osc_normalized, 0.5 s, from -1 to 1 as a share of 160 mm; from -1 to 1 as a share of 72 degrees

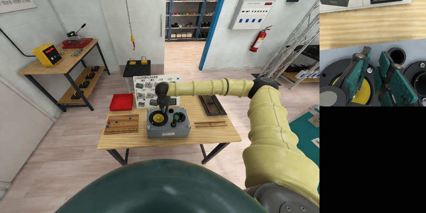R 652 -90 174, 23 -11 -97, -41 -91 1, 18. Base. Head -5 48. Camera 129 -7 783, 67 -6 -74, -9 -100 0

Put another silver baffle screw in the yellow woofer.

[-0.060, 0.377, 0.114, 0.001, -0.001, 0.395, 0.68, 0.000, 0.000, 0.000, 0.000, 0.000]
